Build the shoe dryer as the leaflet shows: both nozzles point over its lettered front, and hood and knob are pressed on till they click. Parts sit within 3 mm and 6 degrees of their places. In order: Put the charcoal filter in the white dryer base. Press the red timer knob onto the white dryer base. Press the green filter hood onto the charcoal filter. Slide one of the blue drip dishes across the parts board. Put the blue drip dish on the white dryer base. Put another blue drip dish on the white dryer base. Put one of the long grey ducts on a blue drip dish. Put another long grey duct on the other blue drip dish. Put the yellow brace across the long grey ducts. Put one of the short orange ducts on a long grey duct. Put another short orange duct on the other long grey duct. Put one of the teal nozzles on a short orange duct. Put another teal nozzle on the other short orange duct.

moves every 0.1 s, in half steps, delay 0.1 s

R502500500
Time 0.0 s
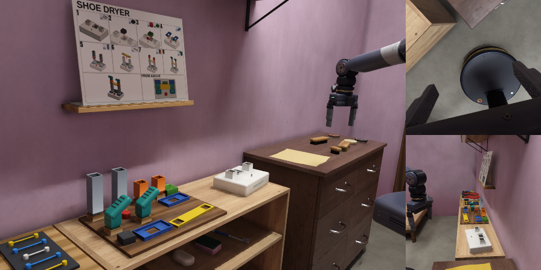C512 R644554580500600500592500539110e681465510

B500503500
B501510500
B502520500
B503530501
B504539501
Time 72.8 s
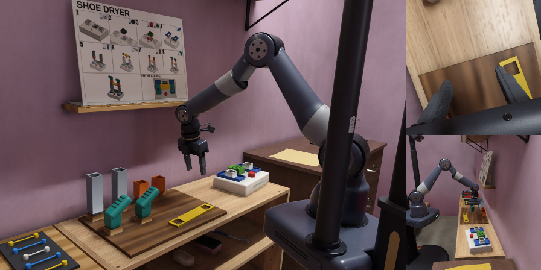C512 R498597539517597518576499435063e544487493

R460494477504464498500
R462494474506462498500
R462494472506462498500
R460494473504464500500
R458494473504464500500
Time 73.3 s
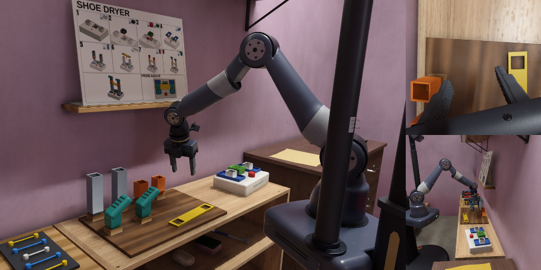C512 R487596532511595528594499465063e540488487

R458494471506464500500
R456496471506462500500
R456496473506464500500
R456494473506464502500
R456494473506462502500
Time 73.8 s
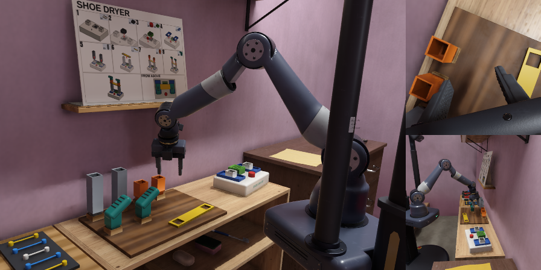C512 R474595525501594535600499498063e537489482

R456494471504462502500
R454494469504464502500
R454494469506464504500
R454494469506462504500
R452492467506462504500
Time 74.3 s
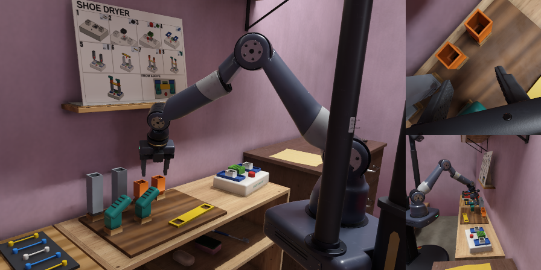C512 R462594517487592538595500532063e535490477

R452492467504464504500
R452494467504464504500
R454496467504466504500
R460496469504470504500
R468494476502476504500
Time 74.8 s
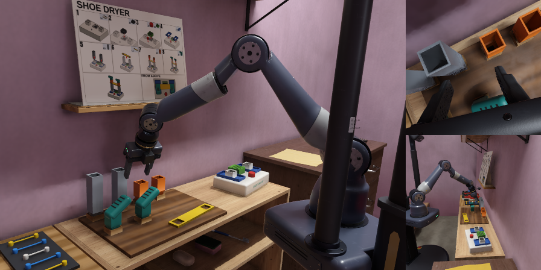C512 R448593508472589535578500563063e532491474

R477494481500482502500
R485496487500488502500
hold
R500498498
hold
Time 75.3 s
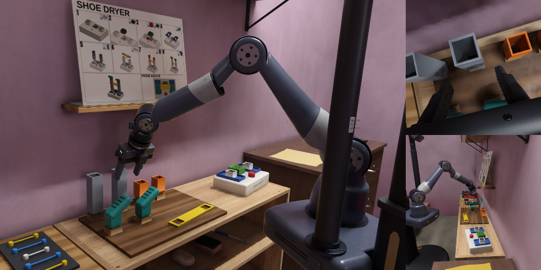C512 R442592504466588532568500573063e531492472

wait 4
R504498502
hold
hold
hold
R494508506
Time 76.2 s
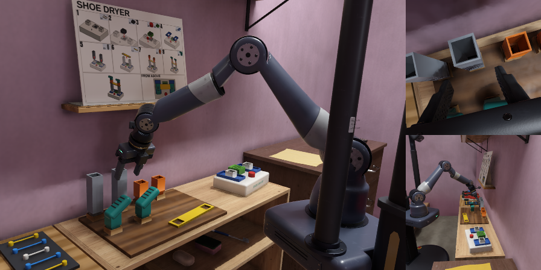C512 R442592504466588532568500573063e531492473

R485520515
R476534524500498500500
R470542530
R470546532
R474542528
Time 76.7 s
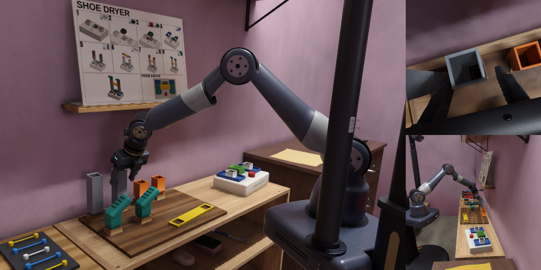C512 R436600510466589531568500574063e526499476

R481528517
R489514511
R494504506
hold
hold
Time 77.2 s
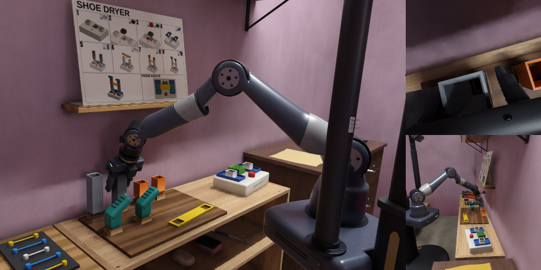C512 R432606514466589531568500574063e521507479

R502498498
R502498498502500500460
R502498500500500500460
R502498500500500500460
R502498500500500502460
R502498498500500502461
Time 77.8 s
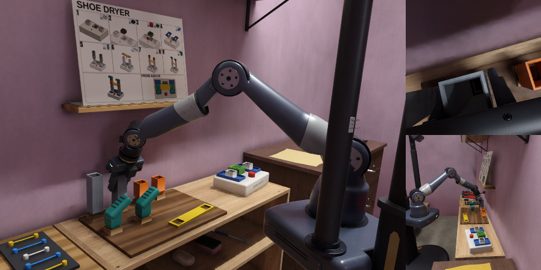C512 R432606514466588532568500574039e521508478

R502498500
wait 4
R502496500
R502486500
R502472500
R502460500
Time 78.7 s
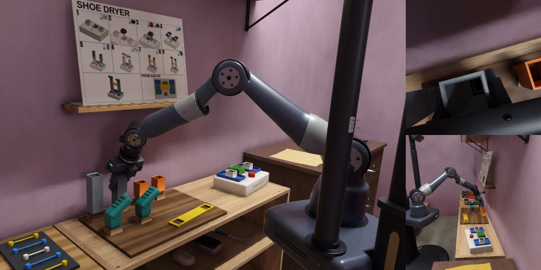C512 R432605514465588532568500574037e521507478

R502454502
R504462502
R506476502
hold
R504494500
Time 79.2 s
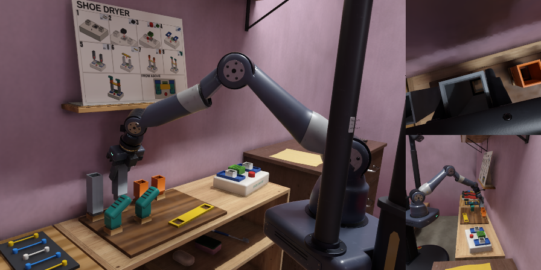C512 R432596514465588532567500574037e524502478

hold
hold
R508484503
R517468509498500500500
R531448520
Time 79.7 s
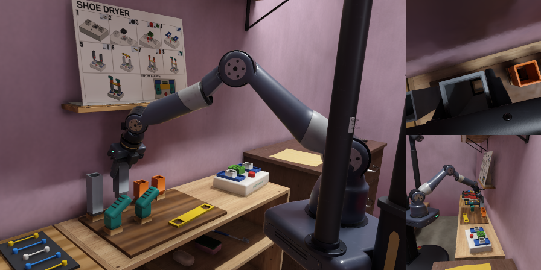C512 R433594515465588532568500574037e525501478

R546440529498498502500
R563442540498496502500
R575452547
R584468551500496500500
R588480554500496500500
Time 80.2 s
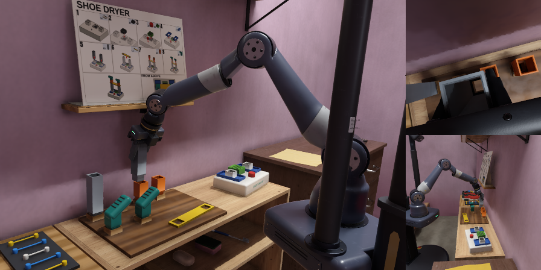C512 R448581524463588529566502575037e538488481

R590490558500496500500
R590496560500494498500
R588500560
R588502562500496500500
R584502561502496500500
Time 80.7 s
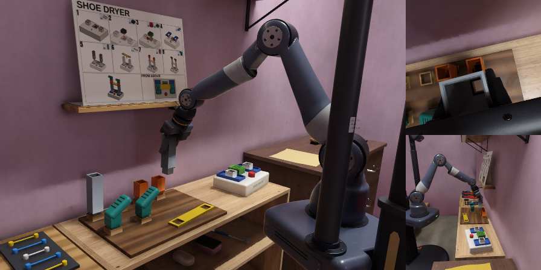C512 R472579540462588527562502578037e552479487

R586502558502496500500
R588502558500496498500
R590502562500496498500
R586504560502496500500
R588504558502496500500
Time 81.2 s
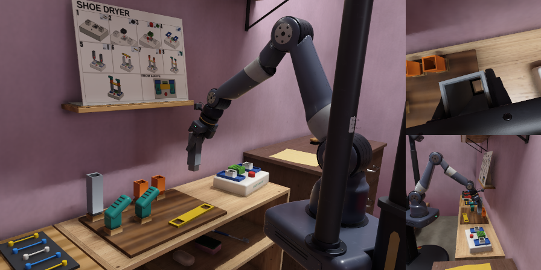C512 R496581557461588526559502581037e564476493

R590502560
R586504558
R586506560
R586506562502500498500
R580502555
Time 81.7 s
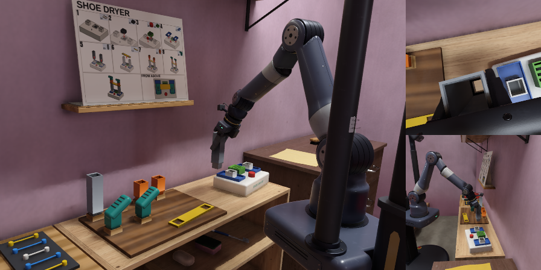C512 R519582573461588526558501582037e573476501

R567502542
R548504531
R533506520
R517510509
R504510502
